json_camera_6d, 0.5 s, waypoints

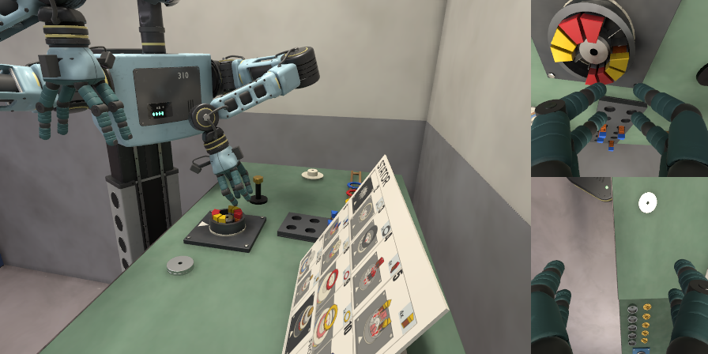R -302 -75 572, 0 94 35, 96 10 -25, 112, tips 19 -66 131, 19 66 131, -19 66 131, -19 -66 131. L -62 47 895, 40 87 29, 8 -35 93, 27, tips 18 22 131, 19 -22 131, -19 -22 131, -19 22 131. Base. Camera 451, 0 -94 -35
{"right": {"position": [-0.302, -0.075, 0.572], "rotation": [0.273, -0.336, 0.901, 0.962, 0.098, -0.255], "gripper": 0.112, "thumb": [0.019, -0.066, 0.131], "index": [0.019, 0.066, 0.131], "middle": [-0.019, 0.066, 0.131], "ring": [-0.019, -0.066, 0.131]}, "left": {"position": [-0.062, 0.047, 0.895], "rotation": [-0.912, 0.353, 0.208, 0.077, -0.350, 0.934], "gripper": 0.027, "thumb": [0.018, 0.022, 0.131], "index": [0.019, -0.022, 0.131], "middle": [-0.019, -0.022, 0.131], "ring": [-0.019, 0.022, 0.131]}, "base": [0.000, 0.000, 0.000]}

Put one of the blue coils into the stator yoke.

{"right": {"position": [-0.302, -0.075, 0.573], "rotation": [0.273, -0.335, 0.902, 0.962, 0.098, -0.254], "gripper": 0.112, "thumb": [0.019, -0.066, 0.131], "index": [0.019, 0.066, 0.131], "middle": [-0.019, 0.066, 0.131], "ring": [-0.019, -0.066, 0.131]}, "left": {"position": [0.028, 0.034, 0.901], "rotation": [-0.532, 0.641, -0.553, -0.814, -0.205, 0.544], "gripper": 0.028, "thumb": [0.018, 0.022, 0.131], "index": [0.019, -0.022, 0.131], "middle": [-0.019, -0.022, 0.131], "ring": [-0.019, 0.021, 0.131]}, "base": [0.000, 0.000, 0.000]}
